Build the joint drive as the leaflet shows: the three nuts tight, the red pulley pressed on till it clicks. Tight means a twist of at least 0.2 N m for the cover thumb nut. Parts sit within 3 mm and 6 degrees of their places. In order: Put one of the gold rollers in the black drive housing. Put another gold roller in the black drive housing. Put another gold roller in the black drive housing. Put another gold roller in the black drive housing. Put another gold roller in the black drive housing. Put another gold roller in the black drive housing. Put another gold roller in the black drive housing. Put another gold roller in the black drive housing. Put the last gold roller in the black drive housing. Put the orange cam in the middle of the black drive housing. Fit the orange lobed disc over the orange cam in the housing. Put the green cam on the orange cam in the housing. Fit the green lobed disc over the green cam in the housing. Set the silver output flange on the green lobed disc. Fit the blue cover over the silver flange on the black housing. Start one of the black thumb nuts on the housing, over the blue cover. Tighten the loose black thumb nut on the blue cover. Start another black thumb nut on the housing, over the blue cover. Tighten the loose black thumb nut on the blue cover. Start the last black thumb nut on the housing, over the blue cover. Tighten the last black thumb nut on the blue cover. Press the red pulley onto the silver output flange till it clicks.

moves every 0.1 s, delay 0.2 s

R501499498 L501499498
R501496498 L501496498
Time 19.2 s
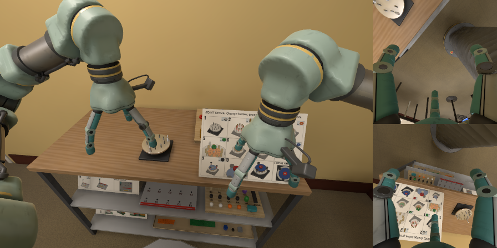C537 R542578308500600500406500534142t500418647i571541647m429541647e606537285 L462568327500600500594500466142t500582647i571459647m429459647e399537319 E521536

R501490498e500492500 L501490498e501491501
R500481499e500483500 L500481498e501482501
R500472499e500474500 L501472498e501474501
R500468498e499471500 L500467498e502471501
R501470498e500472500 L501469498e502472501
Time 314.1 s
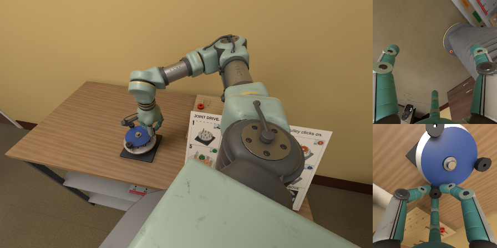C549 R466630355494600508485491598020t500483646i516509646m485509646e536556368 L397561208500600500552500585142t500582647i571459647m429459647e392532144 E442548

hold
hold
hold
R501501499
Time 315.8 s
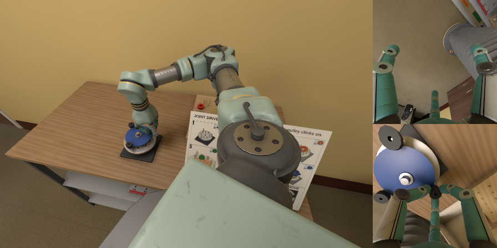C549 R466631355509600503599491490020t500483646i516509646m485509646e529564368 L397561208500600500552500585142t500582647i571459647m429459647e392532144 E442548

R502499501500565500500
R502499501500565500500e507506499
R503499501500565500500
R503499500500566500500
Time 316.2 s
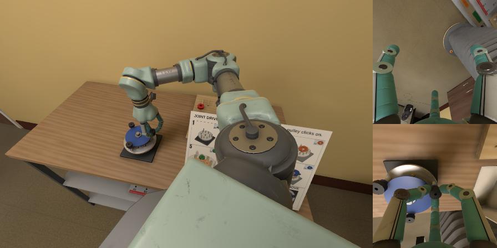C549 R466632355508600495559492419020t500483646i516509646m485510646e532568367 L397561208500600500552500585142t500582647i571459647m429459647e393532144 E442548

R503499500500566500500
R503499500500565500500
R503499499500565500500
R503499499500561500500
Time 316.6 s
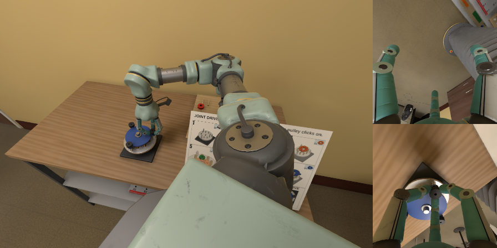C549 R467631355502600491479492403020t500483646i516509646m485510646e537571366 L397561208500600500552500586142t500582647i571459647m429459647e393531144 E442548

R503499498500542500500
R502499499499520500500
hold
R501499499500501500500
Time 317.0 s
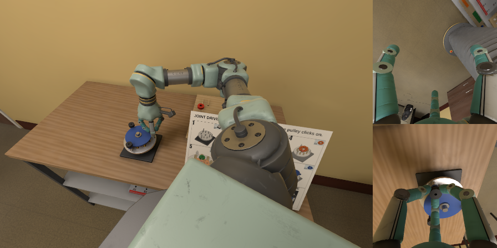C549 R467631355496600492423492436020t500483646i516509646m485510646e540573366 L397561208500600500552500585142t500582647i571459647m429459647e393531144 E442548

hold
hold
R502499499500497500500t501505498i491496496m508495497
R502499499500492501500t500502499i497499499m503498499
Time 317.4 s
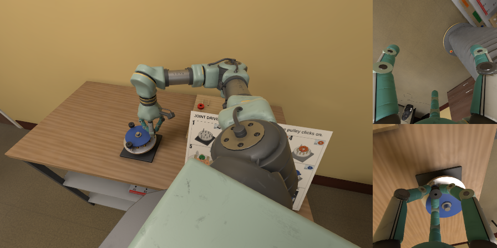C549 R467631355496600492422491438020t500483646i516509646m485510646e540573366 L397561208500600500552500585142t500582647i571459647m429459647e393532144 E442548

R502499499501481501500t500499500i501500500m500501500
R501499499501470502500t500498500i502500500m499501500
R501499499502456503500t500496500i503500500m498502499
R501499499503447504500t500495500i504501500m498502499
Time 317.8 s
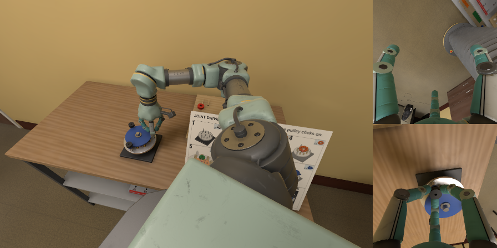C549 R467631355496600492432491427023t500482646i517511647m482510647e540572366 L397561208500600500552500585142t500582647i571459647m429459647e393532144 E442548

R500498499504441505500t500495500i504502500m497502499
R500498498504440504500
R500498499503439504500
R500498499503439503500
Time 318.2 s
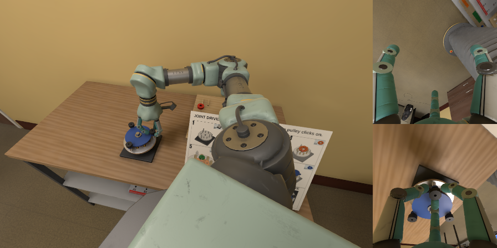C549 R467631355496600493493492401031t500476646i521512646m480512646e539570366 L397561208500600500552500585142t500582647i571459647m429459647e392531144 E442548

R501499499503439503500t500499500
R500499498503439503500m500500501
R501499499503440503500
R501498499503440503500
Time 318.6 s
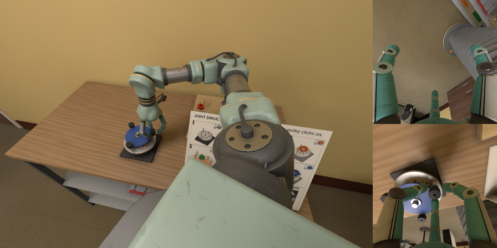C549 R467631355497600494565497424034t500475646i522513646m478513646e538567367 L397561208500600500552500585142t500582647i571459647m429459647e392532144 E442548

R501498499502439503500
R500498499502439503500
R500499499502439502500
R500499499503440502500
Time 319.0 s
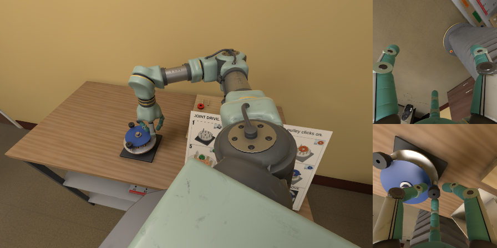C549 R467631355498600495600502492034t500475646i522513646m478513647e538565367 L397561208500600500552500585142t500582647i571459647m429459647e392532144 E442548

R500499499503439502500
R501499499502439502500
R501498499502439501500
R501498499502440501500
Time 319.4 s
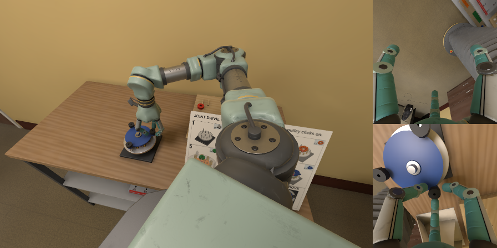C549 R467631355498600497576503564034t500475646i522513646m478513647e537563368 L397561208500600500552500585142t500582647i571459647m429459647e393531144 E442548

R500498499502440501500e493492501
R500499499502439500500
R501499499502439500500
R501499499501439500500
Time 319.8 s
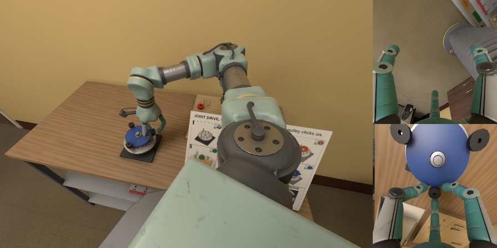C549 R467631355499600498510502600034t500475646i522513647m478513647e535560368 L397561208500600500552500585142t500582647i571459647m429459647e392532144 E442548

R501498499501439500500
R501499499501443500500
R501499499501461500500
hold
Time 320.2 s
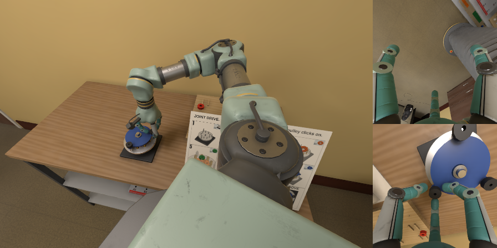C549 R467632355500600500436500577034t500475646i522513646m478513647e535558368 L397561208500600500552500585142t500582647i571459647m429459647e392532144 E442548

hold
hold
R501499499500500500500
Re494493500
